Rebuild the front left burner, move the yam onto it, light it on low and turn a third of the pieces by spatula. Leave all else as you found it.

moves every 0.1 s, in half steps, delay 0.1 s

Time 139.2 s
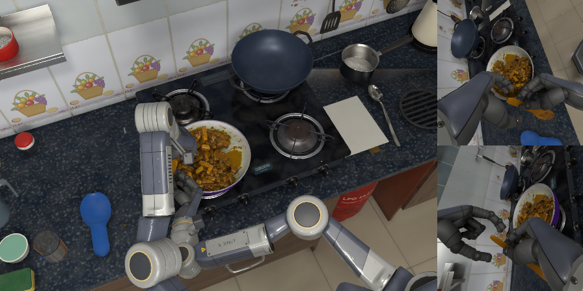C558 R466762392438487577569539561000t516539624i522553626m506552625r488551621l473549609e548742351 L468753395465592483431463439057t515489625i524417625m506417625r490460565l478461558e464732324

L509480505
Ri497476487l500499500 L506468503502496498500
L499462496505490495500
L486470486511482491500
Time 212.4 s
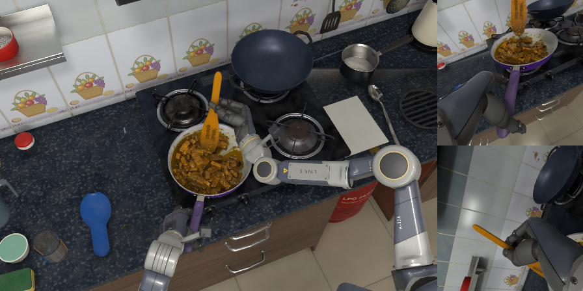C558 R495742435412475541534526590000t515537624i521552626m504550625r488548620l473551609e596719371 L479792365536592512532500405089t516506625i523400626m506403625r491460565l479461559e440778268

R533500540502530498500t500535482r502493496 L503498520
R538500547502534498500 L500498530500502500500t499500500i501498500m500497500
R541502549500536498500m500493497r501494497 L499498536500504502500
R540500547502536498500r500496497 L500498534500504502500m500497500
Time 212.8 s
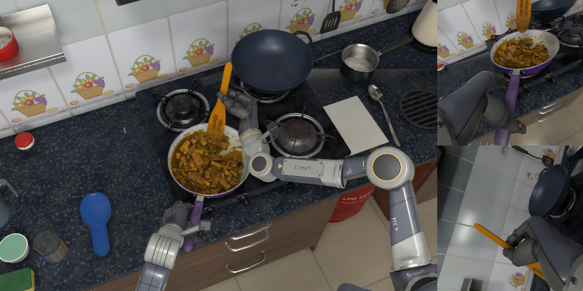C558 R501742445422476558553525581000t516537624i520552626m505550625r489547620l473551609e592720371 L479791370536593511531500405091t516507624i523400626m506401626r491460565l479461559e439777272

R540498543501536496500 L503498526500504500500
R537500540499536496500r501494497 L504498518502504500500t499501500m500499500r500500501l500500501
R533508534500534498500 L504498512502504500500
R521526521502522500500
